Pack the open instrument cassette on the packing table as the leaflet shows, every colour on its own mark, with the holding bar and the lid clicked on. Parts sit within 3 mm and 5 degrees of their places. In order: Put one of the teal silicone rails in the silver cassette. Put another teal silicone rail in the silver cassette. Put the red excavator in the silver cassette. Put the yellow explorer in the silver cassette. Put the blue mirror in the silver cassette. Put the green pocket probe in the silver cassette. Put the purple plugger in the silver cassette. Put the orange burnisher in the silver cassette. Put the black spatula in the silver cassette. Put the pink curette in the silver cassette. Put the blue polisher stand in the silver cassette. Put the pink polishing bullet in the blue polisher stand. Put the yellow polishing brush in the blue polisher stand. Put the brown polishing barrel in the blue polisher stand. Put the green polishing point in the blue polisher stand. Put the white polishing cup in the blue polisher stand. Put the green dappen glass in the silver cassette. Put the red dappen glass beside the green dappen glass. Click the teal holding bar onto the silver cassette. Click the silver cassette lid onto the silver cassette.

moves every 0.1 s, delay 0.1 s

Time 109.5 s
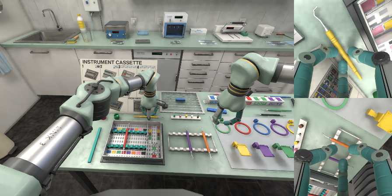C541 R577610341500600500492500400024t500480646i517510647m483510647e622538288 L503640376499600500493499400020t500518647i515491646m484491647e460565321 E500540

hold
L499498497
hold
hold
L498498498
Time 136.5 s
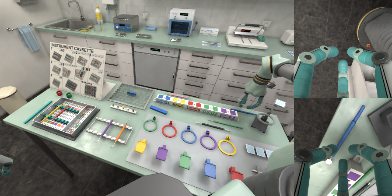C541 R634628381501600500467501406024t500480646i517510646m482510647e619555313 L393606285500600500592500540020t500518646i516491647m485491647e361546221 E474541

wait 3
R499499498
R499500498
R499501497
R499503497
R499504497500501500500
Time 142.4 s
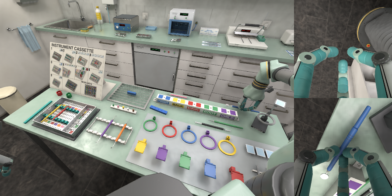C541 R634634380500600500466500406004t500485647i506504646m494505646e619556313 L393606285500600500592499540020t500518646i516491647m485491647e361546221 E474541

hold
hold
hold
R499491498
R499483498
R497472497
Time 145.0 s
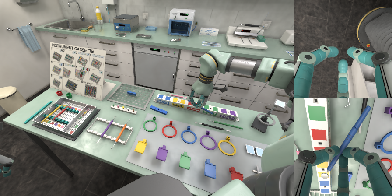C541 R562617372501600500428500431004t500485647i506504646m494504646e607547321 L389603285500600500592500540020t500518646i516491647m485491647e357542221 E474541

R448498491500514500500
R448498491500514500500
R448498492500513500500
R449499491500513500500
R449499490500513500500
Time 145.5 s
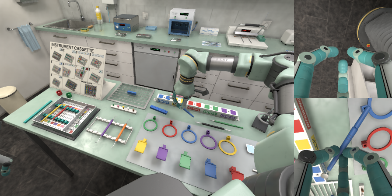C541 R543620370501600500416500446004t500485647i506504646m494504646e599549331 L393606285500600500592499540020t500518646i516491647m485491647e361545221 E474541

R448499488500513501500
R447499488500513501500
R448500489500513501500
R448500491500513500500
R448500492500513500500
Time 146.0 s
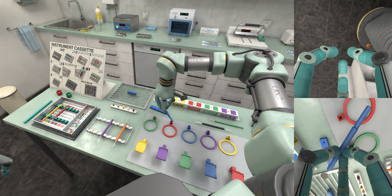C541 R519620365500600499406500465004t500485647i506504646m494504646e584550340 L393606285500600500592499540020t500518646i516491647m485491647e361545221 E474541

R446500492500513500500
R447500492500513501500
R448500491500513501500
R450499490500513501500e451502508
R450498488501513500500
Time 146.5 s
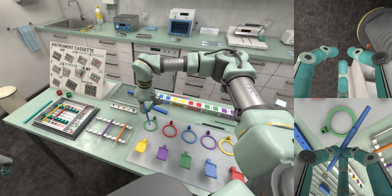C541 R497621362500600499401500484004t500485647i506504646m494504646e565552345 L393606285501600500592499540020t500518646i516491647m485491647e361545221 E474541

R450499488501513500500
R450502489501513500500
R450502490500513501500
R450499490500513501500
R449498490500513501500
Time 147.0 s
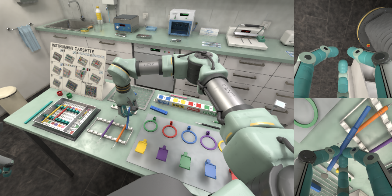C542 R472624359500600500400500503004t500485647i506504646m494504646e541556348 L390609286501600500592499540020t500518646i516491647m485491647e358548222 E474541

R448499489500513500500
R448500490500513500500
R449500490500512500500
R455499491501511501500
R462499492501510501500
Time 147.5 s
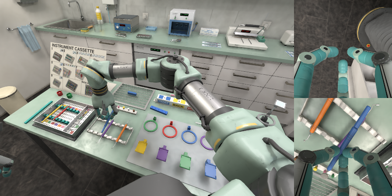C542 R452624355500600499402501520004t500485647i506504646m494504646e519558344 L390609286501600500592499540020t500518646i516491647m485491647e358548222 E474541

R472500495501508501500
R480500497500506500500
R489500499
hold
hold
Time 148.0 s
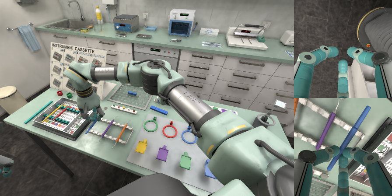C542 R437625353500600499406501533004t500485647i506504646m494504646e506559339 L391609286501600500592499540020t500518646i516491647m485491647e359548222 E474541

hold
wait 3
R503499500
hold
hold
hold
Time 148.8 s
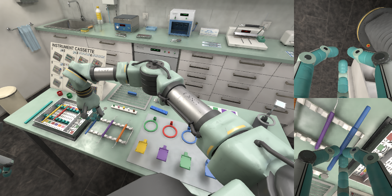C542 R437625353500600499406500533004t500485647i506504646m494504646e506559339 L390609286501600500592499540020t500518646i516491647m485491647e359548222 E474541

R502498499
hold
B501502500
B506507500
B514515500
B523524500
B531533500
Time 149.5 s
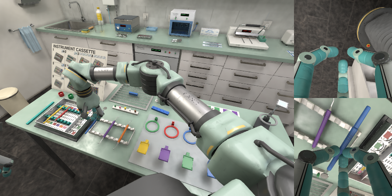C542 R435624354500600499406500533004t500485647i506504646m494504646e504559339 L388608286500600501592500540020t500518646i516491647m485491647e356548223 E474541

B538540500
B543545500
B546549500
B548552500
B549553500
